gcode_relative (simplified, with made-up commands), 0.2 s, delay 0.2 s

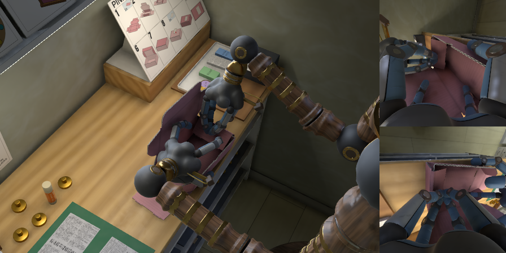R 567 -104 874, 8 41 -91, 66 67 35, 0, tips 0 -8 179, 10 1 179, 1 11 181, -9 2 180. L 558 -3 886, 1 -87 -48, -72 33 -61, 142, tips 0 89 179, 72 0 179, 0 -73 179, -108 -1 179. Base. Camera 171 737 1983, 32 -56 -77, -85 -53 4

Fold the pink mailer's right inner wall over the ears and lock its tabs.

T2 G91 G1 X-0.3 Y-0.1 Z0.2 A0.0 B0.0 C0.0 S135.3
T2 M100 (index) -2.9 0.0 0.0
T2 M100 (middle) 0.0 2.9 0.0
